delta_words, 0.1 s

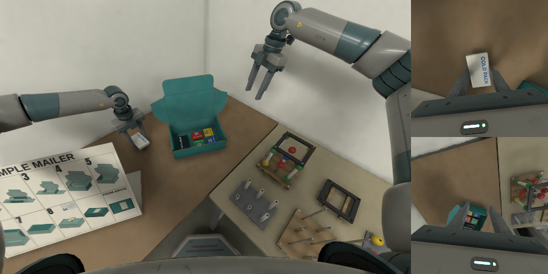R 206 368 556, -14 99 -4, 42 3 -91, 60. L -336 592 470, 0 100 0, 68 0 74, 57. Base. Head -2 50. Camera 623, 0 77 64, 100 0 0

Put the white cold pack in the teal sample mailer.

R right 0 tipaway 0 L right 4 up 16 near 3 tipaway 0 close 10 B500500500
